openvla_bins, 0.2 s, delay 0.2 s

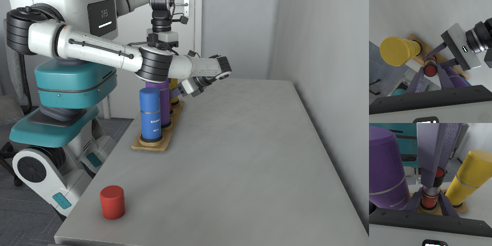R -79 -89 1187, -76 35 55, 42 -39 82, 51. L -76 -160 1150, 0 90 43, 59 34 -73, 42. Base. Camera 501, 0 -90 -43

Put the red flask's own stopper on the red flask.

128 128 128 128 127 129 82 128 128 128 128 188 157 64 128 128 128
